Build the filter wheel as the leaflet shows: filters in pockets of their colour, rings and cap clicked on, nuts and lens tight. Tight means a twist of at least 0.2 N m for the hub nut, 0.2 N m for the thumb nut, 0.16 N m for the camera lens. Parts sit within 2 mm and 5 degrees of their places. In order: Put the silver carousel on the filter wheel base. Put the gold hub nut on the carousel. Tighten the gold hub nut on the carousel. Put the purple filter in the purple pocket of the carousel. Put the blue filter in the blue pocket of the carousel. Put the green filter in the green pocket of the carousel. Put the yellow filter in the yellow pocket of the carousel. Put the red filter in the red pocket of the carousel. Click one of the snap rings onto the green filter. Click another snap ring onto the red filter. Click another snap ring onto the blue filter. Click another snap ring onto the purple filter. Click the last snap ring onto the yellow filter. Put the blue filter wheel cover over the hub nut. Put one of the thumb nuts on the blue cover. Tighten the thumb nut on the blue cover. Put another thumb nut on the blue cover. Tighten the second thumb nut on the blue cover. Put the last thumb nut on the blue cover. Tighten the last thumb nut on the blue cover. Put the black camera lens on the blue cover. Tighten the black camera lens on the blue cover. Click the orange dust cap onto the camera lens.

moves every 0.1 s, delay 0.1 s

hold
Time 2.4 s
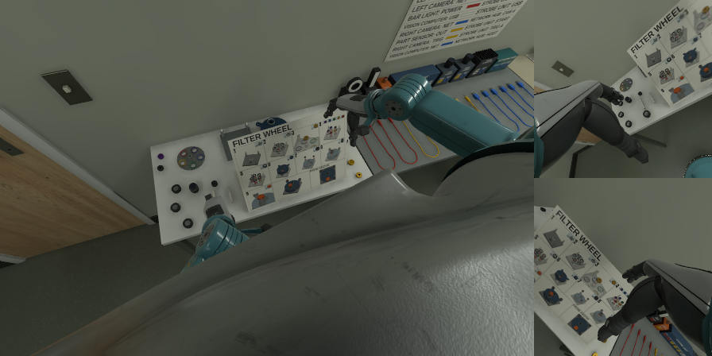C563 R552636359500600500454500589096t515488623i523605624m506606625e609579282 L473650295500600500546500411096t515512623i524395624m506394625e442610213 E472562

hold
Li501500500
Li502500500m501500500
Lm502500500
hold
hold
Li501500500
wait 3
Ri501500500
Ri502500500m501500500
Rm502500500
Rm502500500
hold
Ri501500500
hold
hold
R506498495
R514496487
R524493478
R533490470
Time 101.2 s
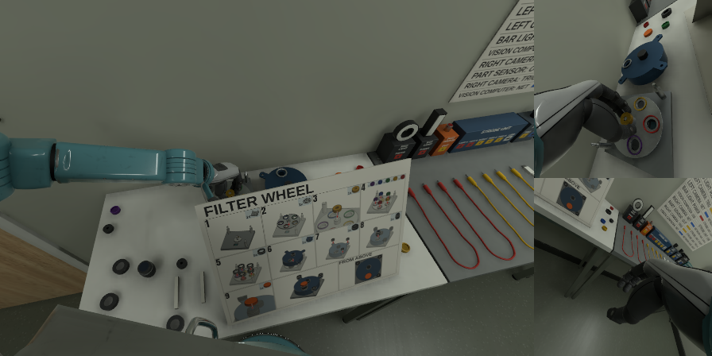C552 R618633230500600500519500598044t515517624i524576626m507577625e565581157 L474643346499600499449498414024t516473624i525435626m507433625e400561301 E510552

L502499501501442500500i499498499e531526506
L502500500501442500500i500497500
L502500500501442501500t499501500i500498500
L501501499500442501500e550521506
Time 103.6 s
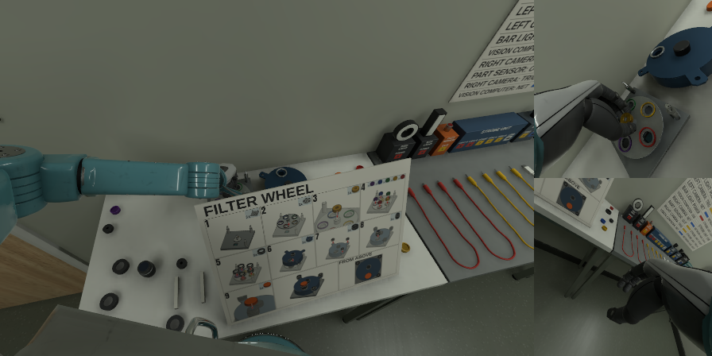C552 R618633230500600500519500598044t515517624i524576626m507577625e565581157 L474643346499600500481500402017t517469624i524437625m506437625e406569301 E510552

L499500501499546499500
L500500501500537499500
L500500500499532499500
L500499502500525499500e515469517
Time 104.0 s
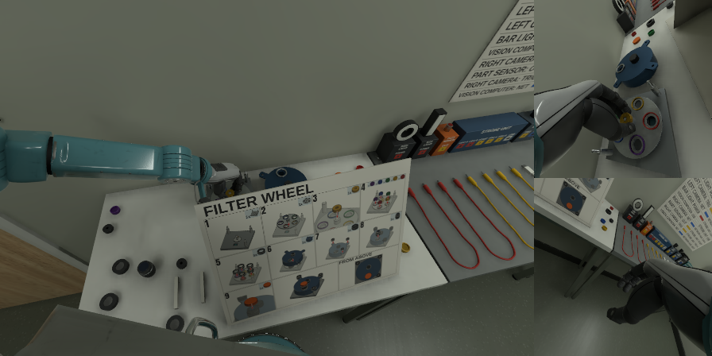C552 R618633230500600500519500598044t515517624i524576626m507577625e565581157 L474643345500600500425500434017t515469624i524437625m506437625e400558302 E510552

hold
L499499502500503500500
hold
hold
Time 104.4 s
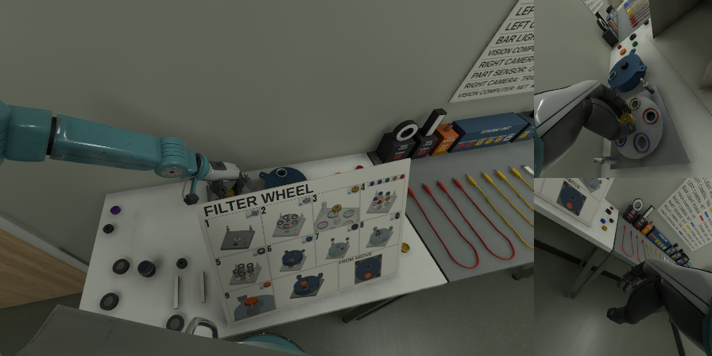C552 R618633230500600500519500598044t515517624i524576626m507577625e565581157 L474643346500600500415500447017t516469624i524437625m506437625e404550307 E510552

hold
L500499501501498501500t499494498i500503499m500503499
L500499501500495501500t500499500i500501500m500501500
L500500501500488500500t500501500i500499500m500499500
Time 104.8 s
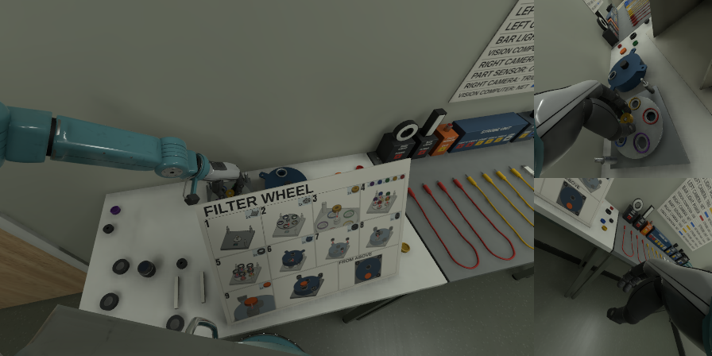C552 R618633230500600500519500598044t515517624i524576626m507577625e565581157 L474643346500600500416500445018t516470624i524437625m506437625e403550306 E510552

L500500500500480500500t500501500i500498500m500498500
L500500500500466501500t500502500i500497500m500497500
L500500501501453500500t500502500i500497500m500497500e502533489
L500500501502446500500t500503500i499497500m500496500
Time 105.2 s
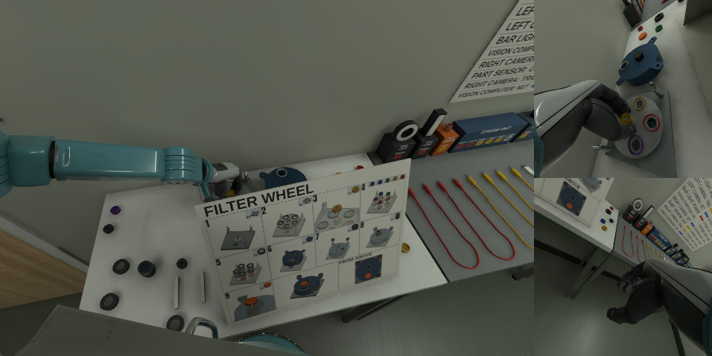C552 R618633230500600500519500598044t515517624i524576626m507577625e565581157 L474643346499600499443498418023t516472624i524435626m506434625e400560302 E510552

L501499501501443500500i500497500m500498500
L501500500501442500500i500498500e537526507
L501500499501442501500
L502500499500442501500
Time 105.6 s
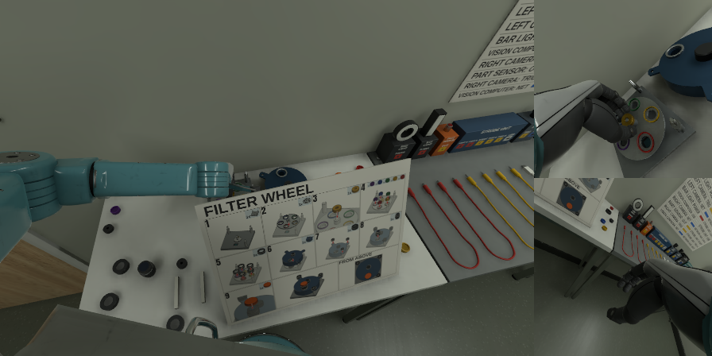C552 R618633230500600500519500598044t515517624i524576626m507577625e565581157 L474642346501600500523500403028t515475624i524432626m506432625e409572301 E510552

L502501499500442501500e551519505
L501501499500442501500
L501500499500444501500
L501501497499462501500
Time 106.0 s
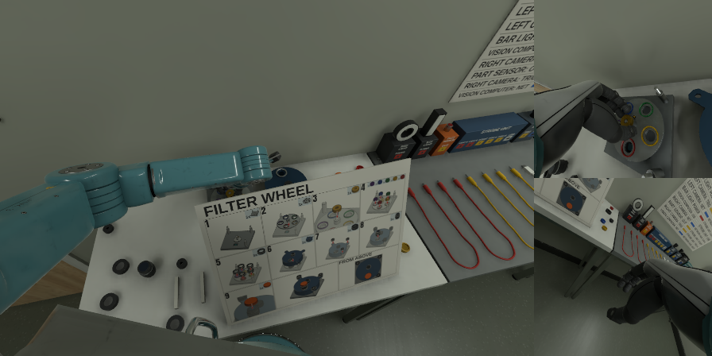C552 R618633230500600500519500598044t515517624i524576626m507577625e565581157 L474642346501600500589500454028t515475624i524431626m506432625e429581303 E510552

L502500498499484501500
hold
L500500500m501500500
Lt500498500i500503500m501502500
L500500500500504500500t500494500i500506500m500505500
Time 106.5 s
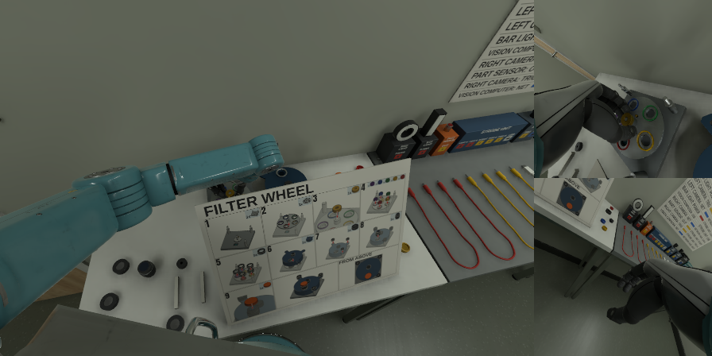C552 R618633230500600500519500598044t515517624i524576626m507577625e565581157 L474642346500600500597500477028t515475624i524431626m506432625e439582303 E510552

L500500500500508500500m500505500
L499501500500515500500t500495500i500506500m500505500e487496502
L499501500500523500500t500501500i500502500
L499500501500535500500t500495499i499503499m500502499
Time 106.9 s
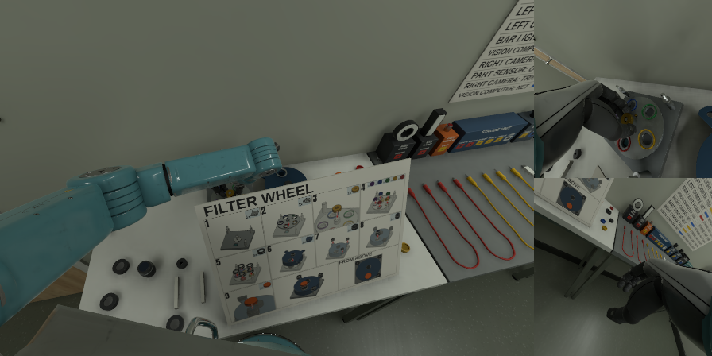C552 R618633230500600500519500598044t515517624i524576626m507577625e565581157 L474643346500600500594500465020t515471625i524437626m506436626e436582303 E510552

L500500501500548500500t500490497i499504498m500503498
L500500500500555499500t500486496i499505498m500504498e453483499
L499500499499556500500
L498500500499556500500t499487496i499505499m499505498
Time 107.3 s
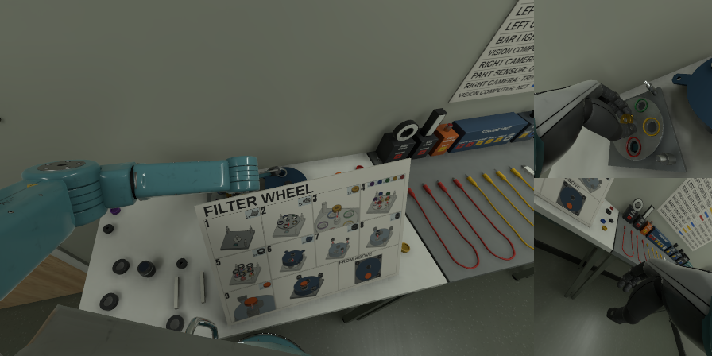C552 R618633230500600500519500598044t515517624i524576626m507577625e565581157 L474643346500600500553501415018t516471624i524439625m507437625e420577303 E510552

L498500500499556500500e458474493
L498500500499556499500
L498500501499556499500
L498500501500547499500e485472502
